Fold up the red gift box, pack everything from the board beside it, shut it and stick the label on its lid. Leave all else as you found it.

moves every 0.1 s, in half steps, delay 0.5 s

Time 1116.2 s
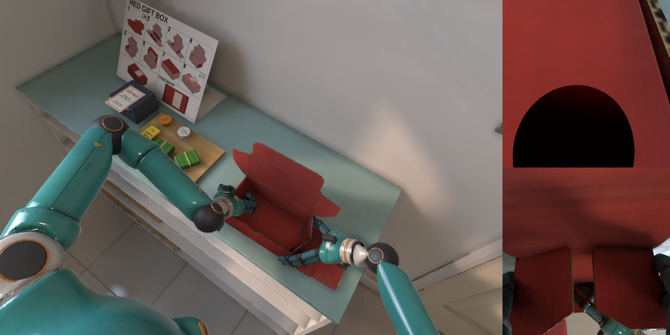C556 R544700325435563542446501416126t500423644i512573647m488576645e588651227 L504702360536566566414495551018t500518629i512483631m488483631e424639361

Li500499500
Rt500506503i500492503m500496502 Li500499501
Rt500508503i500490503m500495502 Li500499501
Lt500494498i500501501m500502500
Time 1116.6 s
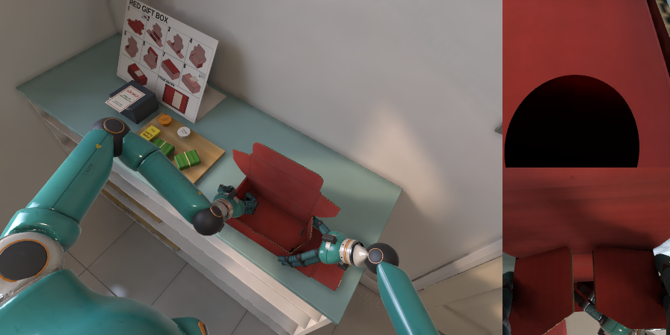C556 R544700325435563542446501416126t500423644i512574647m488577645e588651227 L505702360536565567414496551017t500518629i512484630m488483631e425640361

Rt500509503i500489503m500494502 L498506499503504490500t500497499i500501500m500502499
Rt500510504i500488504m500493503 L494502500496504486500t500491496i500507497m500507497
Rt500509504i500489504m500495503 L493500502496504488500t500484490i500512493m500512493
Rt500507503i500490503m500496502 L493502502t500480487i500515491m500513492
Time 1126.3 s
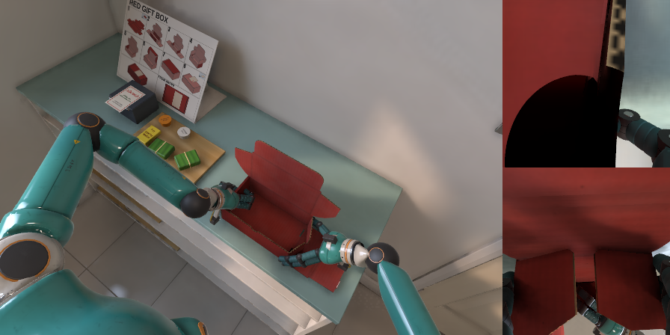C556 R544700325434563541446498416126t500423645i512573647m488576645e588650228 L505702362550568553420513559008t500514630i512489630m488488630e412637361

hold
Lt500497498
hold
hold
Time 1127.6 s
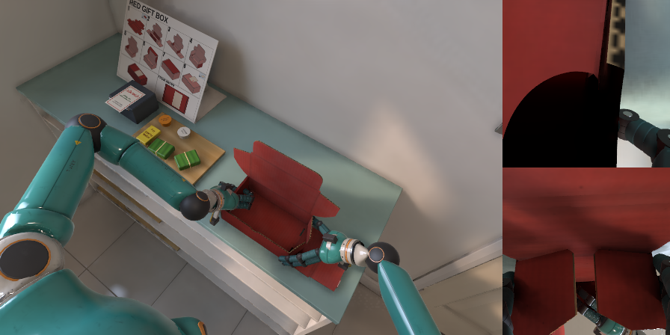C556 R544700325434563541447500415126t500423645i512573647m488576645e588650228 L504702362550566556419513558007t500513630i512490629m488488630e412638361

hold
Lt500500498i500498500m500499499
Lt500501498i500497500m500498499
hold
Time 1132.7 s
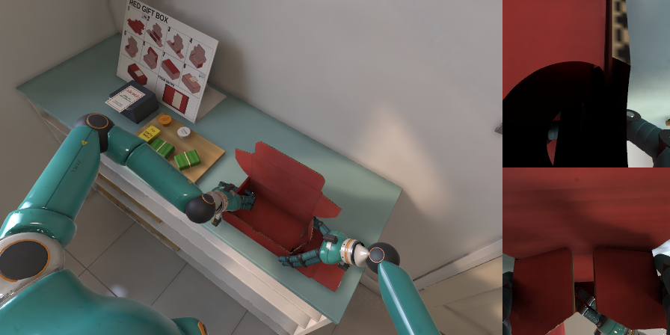C556 R545700325434563541446499416126t500422644i512574647m488577645e588650228 L504702362544567559417506555012t500514629i512485631m488485630e416638361

Rt500504502i500496501m500498501 Lt500499499i500502499m500502499
Rt500503502i500497501 Lt500497499i500503499m500503499
Lt500496498i500504498m500504498
Rt500505502i500496502m500497501 Lt500501501i500501500m500501500
Rt500506502i500495502 Lt500503502
Li500499501m500500501
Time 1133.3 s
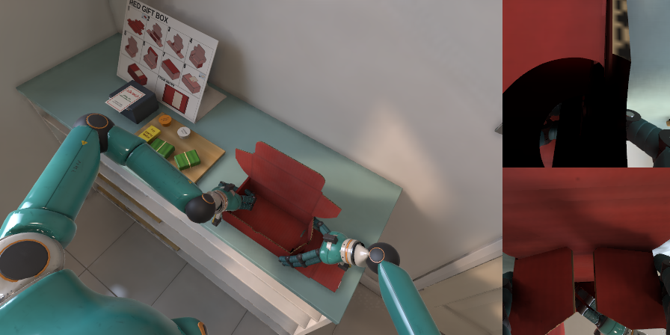C556 R545700325434563541446499416126t500423644i512573647m488577645e588650228 L504702362544567559417506555012t500514629i512485631m488485630e416638361

Rt500508503i500492502m500496502
Rt500511504i500490503m500494502
Rt500513505i500489504m500493503 L500524500
Rt500510504i500491503m500495502 L500516500508492502500m500501500
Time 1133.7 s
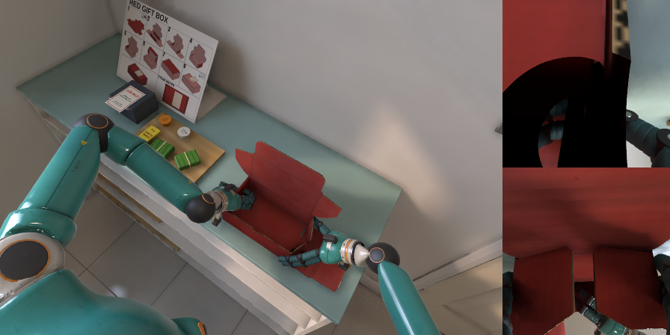C556 R545700325434563541446499416126t500422644i512574647m488577645e588650228 L504702362544567559417506555008t500512628i512487630m488486630e416638361

Rt500507503i500492503m500497502 L500508500503494505500
Rt500506502i500493502m500498501 L502502501498498512500
Rt500505502i500494502 L502500501491502520500
Rt500504502i500495502 L502500501484500524500
Rt500503502i500497501m500498501 L498500499476500522500
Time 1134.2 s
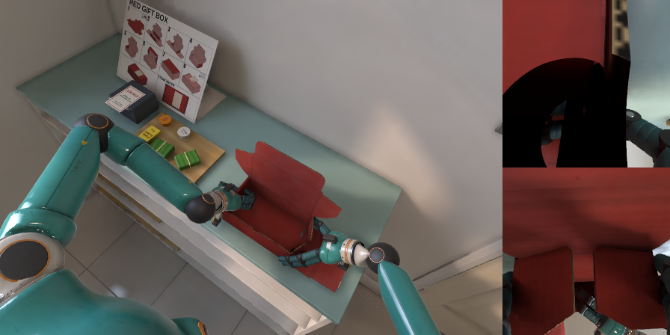C556 R545700325434563541446499416126t500423644i512573647m488576645e588650228 L504702362544567559417506555011t500515630i512486631m488486631e416638362

Ri500498501 L498500499472500520500
Rt500505502i500495502 L498500499470498520500t500499499i500501499
Rt500507503i500493503m500496502 L499500497470498520500
L498500499473500518500
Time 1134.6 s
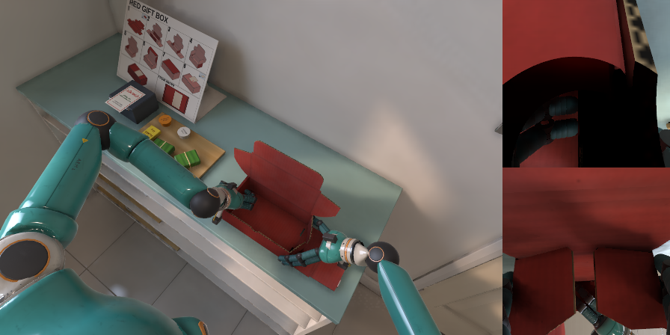C556 R544700325434563541447499415126t500423644i512573647m488577645e588650228 L504702362539573555417503556011t500515630i512486631m488486631e418635362

Rt500507503i500492503m500494503 L498500499484500511500
Rm500495502
Lt500499499
Rt500505502i500493502m500496502
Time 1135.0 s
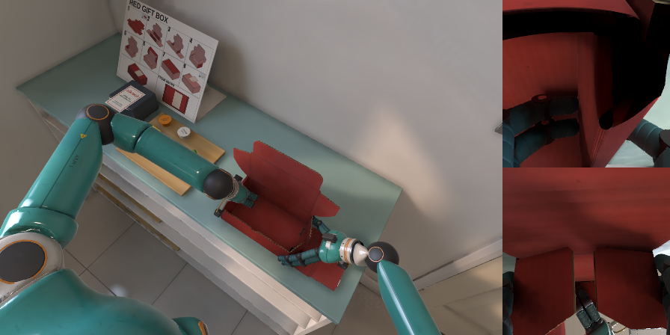C556 R544700325434563541446500416126t500422644i512574646m488577645e588650228 L504702362527588540417499556012t500515630i512486631m488487631e421631362

Rm500497501 Lm500505500
hold
Ri500494502 L500502500t500497498i500503499m500502498
Ri500493502 L500504500t500489494i500508496m500507495
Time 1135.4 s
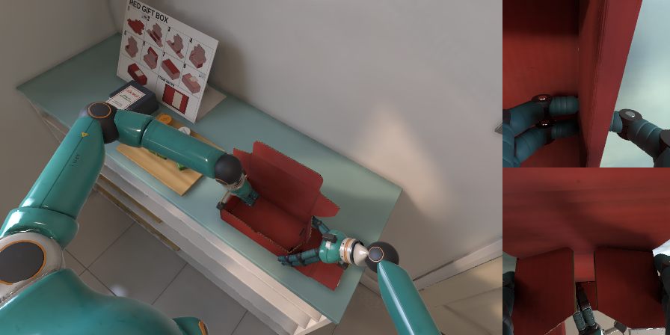C556 R544700325434563541447500415126t500423645i512574647m488577645e588650228 L503702361517595526417499556011t500515630i512486631m488487631e423629362

Rt500507503i500491503m500496502 Lt500483490i500513493m500511492e500494500
Rt500508503i500490503m500495502 L501506498498500499500t500484489i500512493m500513492
L501508498t500484490i500513493m500514492
L501512498
Rt500507503 L501514498
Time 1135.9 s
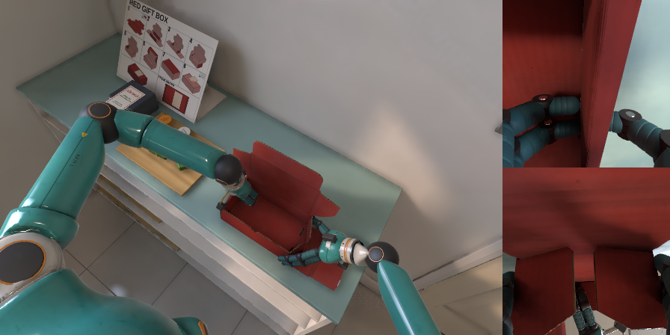C556 R544700325434563541447500415126t500423645i512574647m488577645e588650228 L503702361517595526417499556010t500515629i512486630m488489631e423629362

L501518498
L501520498
L499524497
L499526497
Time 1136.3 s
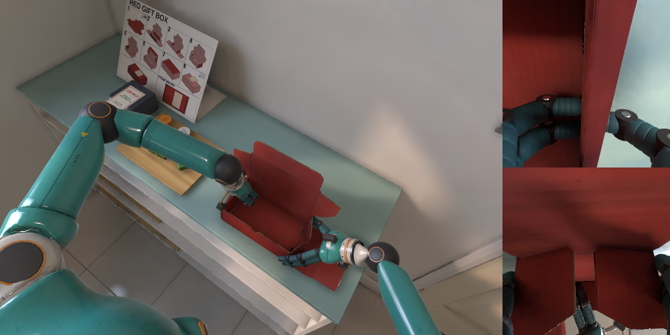C556 R544700325434563541447499415126t500424645i512574646m488577645e588650228 L503703361517595526417500555004t500511628i512490629m488490629e423629362

hold
hold
Rt500507502i500491503m500497501 L499518497t500491495i500507497m500507496
L501510498t500500501i500501500m500501500
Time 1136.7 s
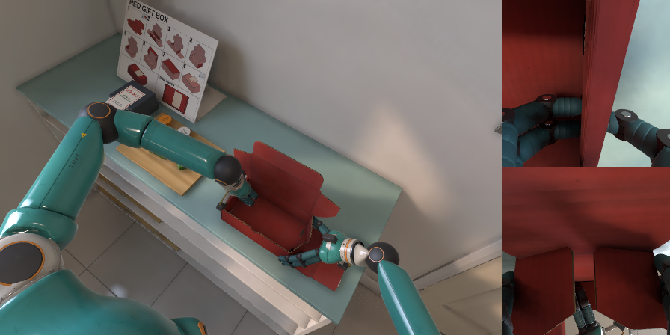C556 R544700325434563541447499416126t500423645i512573647m488576645e588650228 L503703361517595526417500555004t500511628i512490628m488490629e423629362

L499504497502500501500t500502500i500499500m500499500
Rm500497502 L499498497504500499500t500503500i500497500m500497500
Ri500492503 L499496497505500497500t500503500i500496500m500496500
Rt500504502i500494502 L499496496506500496500t500508501i500491501m500490501
Rt500503502i500495502 L499498497t500511502i500488502m500490501
Ri500496501m500497501 L500500500503500499500t500509502i500488502m500492501
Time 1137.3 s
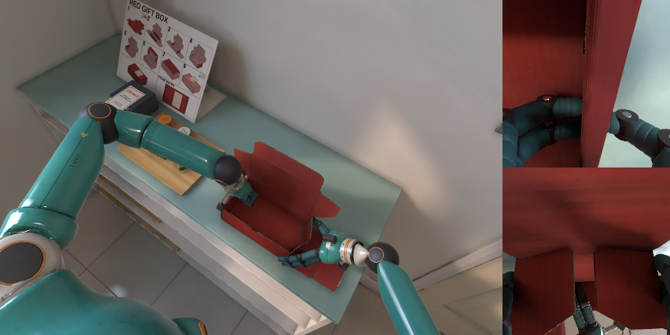C556 R544700325434563541447499415126t500424645i512574646m488576645e588650228 L503703361517595526417500555004t500512627i512490628m488490629e423629362

Rt500503501i500497501 Lt500504501
Li500499501
Rt500504502i500495502 Lt500499500i500502500
Rt500507503i500493503m500496502 L500500500501500498500t500503500i500498500m500495500
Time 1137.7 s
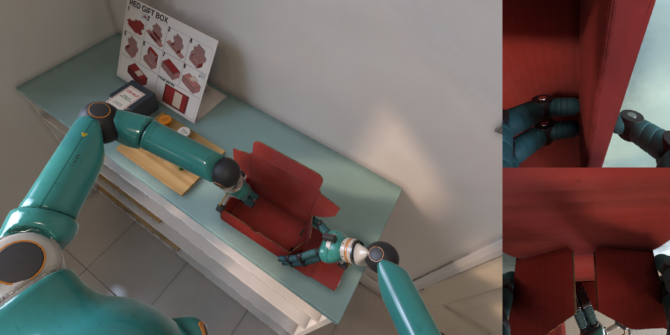C556 R544700325434563541447499415126t500424645i512574646m488578645e588650228 L503703361519594529417500555012t500516628i512487628m488487629e422629362

Rt500505502i500494502 L503498497508502488500t500507501i500493500m500491501
Rt500506503i500493503 L504496493513506479500t500507500m500492500
Rt500507503i500492503m500495502 L505494491517506474500i500496500
L504488493519506473500
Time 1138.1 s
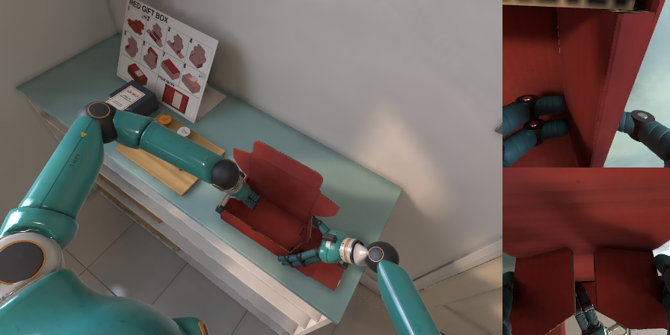C556 R544700325434563541447499415126t500423644i512574646m488577645e588650228 L503702361520593530417500556032t500525630i512474631m488478630e422629362

Rt500507503m500496502 L502484494523506476500
Rt500506502 L501484496524504478500
L501488498520502485500
Ri500493502m500496501 L500492500511500491500
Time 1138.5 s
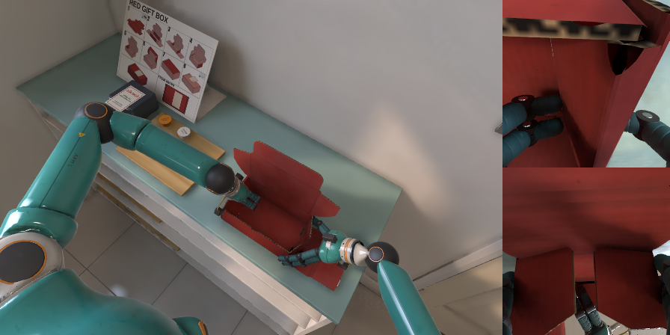C556 R544700325434563541447499415126t500423645i512574647m488577645e588650228 L504702360528590534418503557042t500530630i512470631m488471631e419630362

Rt500505502i500494502m500497501 L500494500506500496500
Rt500504502i500495502 L500498500
Ri500496502m500498501
Ri500495502
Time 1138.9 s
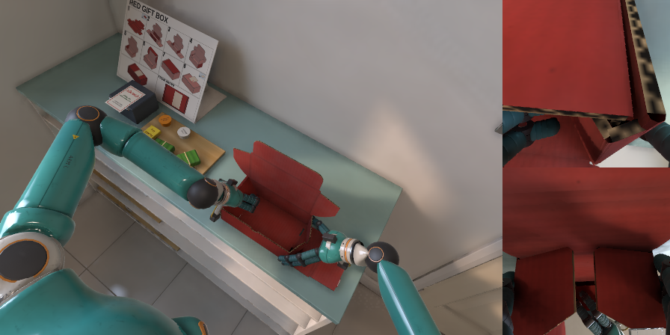C556 R544700325434563541447500415126t500423645i512574647m488577645e588650228 L505698359545576547422508561046t500532629i512469631m488469630e414633362

Rt500508503i500491503m500496502
hold
Lt500496500i500505500m500505500
Rt500506503 L499500502502498501500
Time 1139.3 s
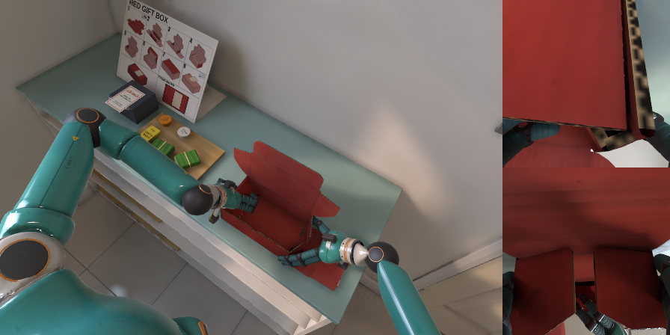C556 R544700325434563541447500415126t500423644i512574647m488577645e588650228 L505697359548572551422508562046t500532629i512469631m488469630e413634362

L497498503503496503500t500494500i500505500m500505500
L495498503503496505500t500495500i500505500m500505500e513492500
Rt500506502i500494502m500497501 L495500503503494505500i500505500m500505500
Rt500505502i500495502 L495502503503494505500t500497500i500501500m500505500
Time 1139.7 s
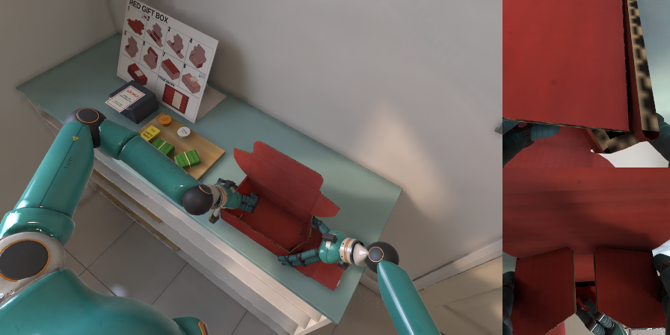C556 R544700325434563541447500415126t500424645i512574647m488577645e588650228 L505697359548572551422508562046t500532629i512469631m488469630e413634362

Rm500498501 L495502503503494505500m500505501
Rt500505502i500494502 L495502503503496503500t500497500m500505501
Rt500506502i500492502m500497501 L497502503503496503500t500497500m500505500
Ri500493502 L497502503503496503500t500496500m500506500
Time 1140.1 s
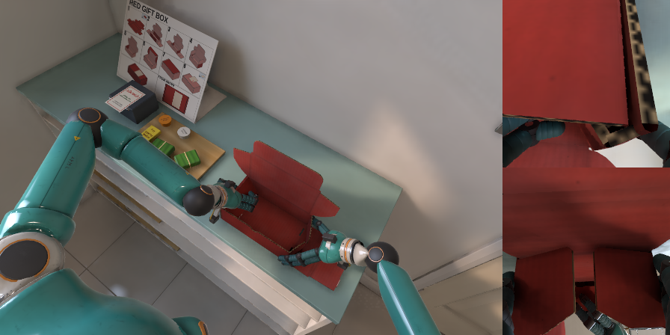C556 R544700325434563541447499416126t500423645i512573647m488577645e588650228 L505697360545572553421506561035t500527630i512474631m488474630e414634362

Lm500506500
Rt500506503i500493503 L499502502501498503500t500497500m500500499
Ri500492503 Lt500497500m500499499
Ri500493502 L500500500500500500500t500497500
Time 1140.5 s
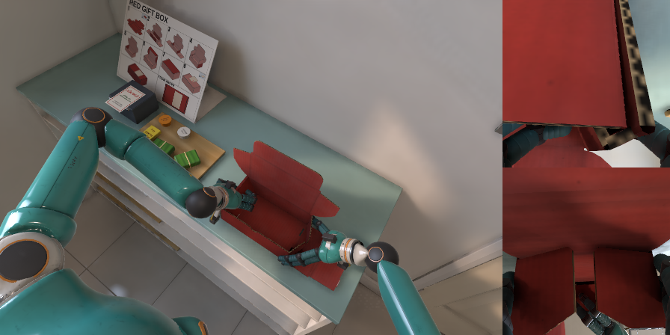C556 R544700325434563541447499415126t500423645i512574647m488577645e588650228 L504697360541572556418502557028t500524630i512475631m488480631e417634362

Rt500508503i500490503m500496502 L500500500t500497500
Lt500497500
Rm500497502
Rt500507502i500491503 Lt500498497i500504498m500504498
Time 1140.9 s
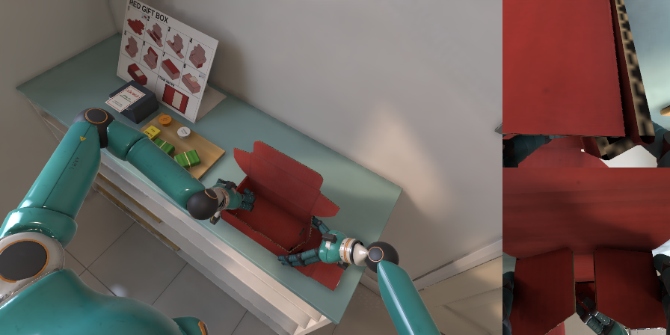C556 R544700325434563541447499415126t500423645i512573647m488576645e588650228 L503697361538572558417500556023t500520630i512475631m488484632e418634362

Rt500506502i500492502m500497501 L497502501501496503500t500493494i500509496m500509496
Rt500505502i500494502 L497504501503494505500t500489492i500512495m500512494
Rt500504502i500495502 L497506501504494506500
Rt500503501i500496501m500497501 L498506499504494506500t500492496i500506498m500508496
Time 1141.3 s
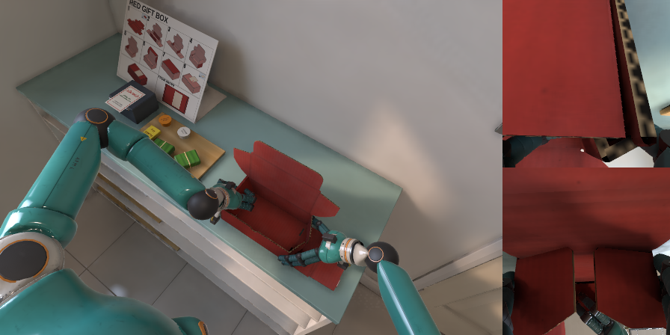C556 R544700325434563541446499416126t500423645i512573647m488576645e588650228 L503697361538572558417500556020t500516630i512475631m488482631e418634362

Ri500497501m500498501 L501504498t500492496i500504499m500509496
Ri500494502m500497501 L501506498t500491495i500504499m500510495
Rt500504502 L501506498497502497500i500503498
Rt500503502i500496502 L501506496497504497500t500487493i500508497m500515493
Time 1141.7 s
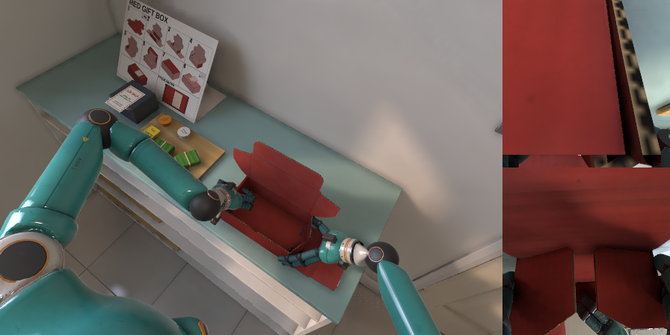C556 R544700325434563541447499415126t500424645i512574646m488577645e588650228 L503698361536572559416498554010t500512626i512482628m488487629e419635362

Rm500498501 L501506496497504497500
Rt500504502i500493503m500497502 L503506497498502499500i500509496
Rt500508503i500490504m500495503 Lt500486493
Rt500511504i500488504m500492503 Lt500487494m500514493
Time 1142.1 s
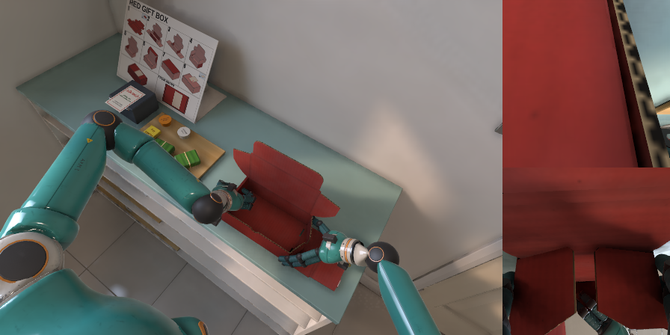C556 R544700325434563541447499415126t500424645i512574646m488577645e588650228 L502698361533571562415495552005t500510626i512487626m488488628e422635361

Rt500507503i500492503m500495502 L501506498t500489495i500506496m500512494
Rt500501500i500498500m500499500 L500506500t500492497i500504498m500510496
Rt500498499i500501499m500502499 L500506500498502499500t500495499i500502499m500508497
Rt500497498i500503498m500503498 L499506502t500497500i500501499m500506498
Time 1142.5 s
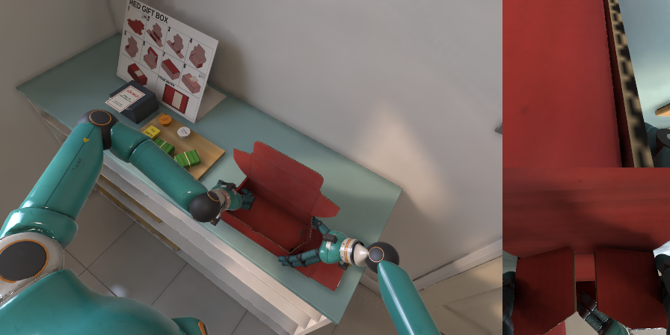C556 R544700325434563541447499415126t500423645i512574647m488577645e588650228 L502698361535572560415497553004t500510627i512488627m488489629e420635362

L499506502498502499500t500498500i500500499m500505498
Rt500498499m500502499 Lt500499501m500504498
Lt500500502i500500499m500504499
hold
Li500499500m500503499
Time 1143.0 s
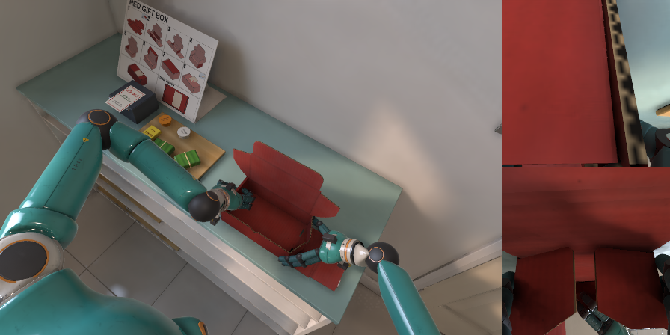C556 R544700325434563541447499415126t500423644i512575646m488578645e588650228 L502698361536572560416498554004t500510627i512488627m488489630e419635362

Ri500501500 Lt500498500i500500501
Rm500497501 Lt500498499i500498503m500504499
Rt500497498i500505497m500502499 Li500498503m500503499
R497504501501504503500t500491494i500510493m500508495 Li500498502
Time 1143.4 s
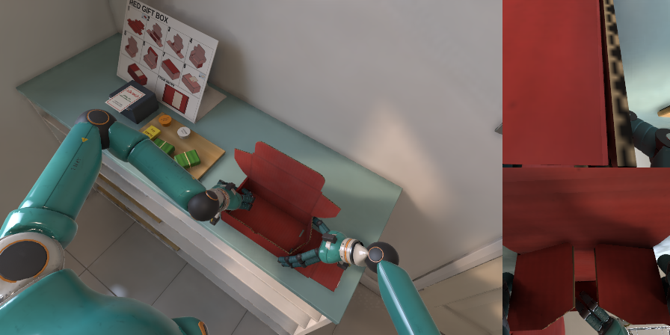C556 R544700325434563541447500415126t500420643i512577645m488581643e588650228 L503698361537572559416498555006t500512629i512487627m488489630e418635362

Lt500499500i500498501
R503502497 Lm500502500
R516492489500502500500m500502498
R534468473496502494500
R547442459492500487500
R553432452490500484500
R548442455490500486500e512440464
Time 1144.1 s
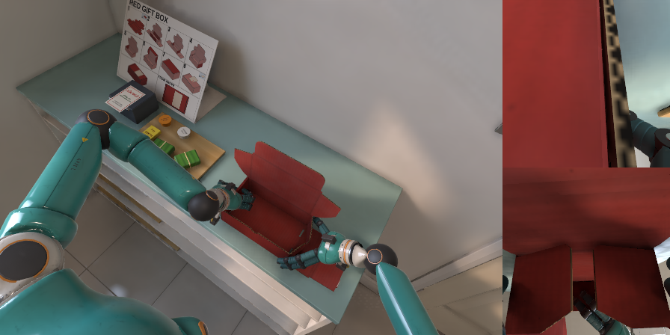C556 R544700325434562543445500416126t500415640i512584641m488584641e588651227 L503698361537572559416498555007t500511629i512485630m488489630e419635362

R530466474e506462481
R509490492
R500502500498498499500
hold
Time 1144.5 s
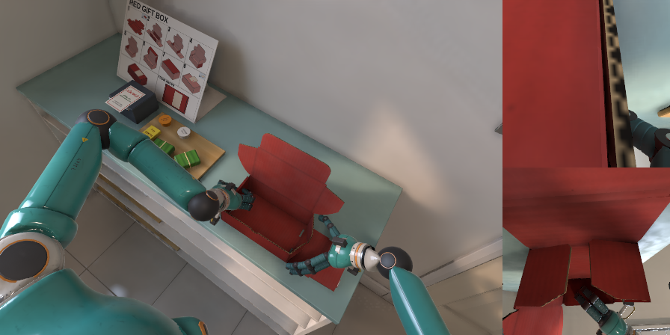C556 R549696321437565542444500417126t500411637i512588638m488588638e590645221 L503698361537572559416498555008t500511630i512484630m488489630e418635362

hold
Rt500502501i500499501m500499501
Rt500522512i500493505m500493505
Rt500556519i500461517m500461517
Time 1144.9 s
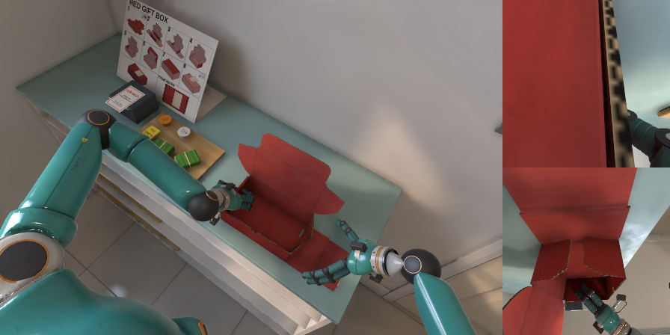C556 R557686313442572539444500417126t500411637i512588638m488588638e592636216 L503699361537572559416498555008t500511630i512484630m488489630e419635362

Rt500586512i500436518m500437518
Rt500601487i500431512m500432511
Rt500580474i500451502m500451502
Rt500546477i500475498m500475499
R500500500i500488498m500487498
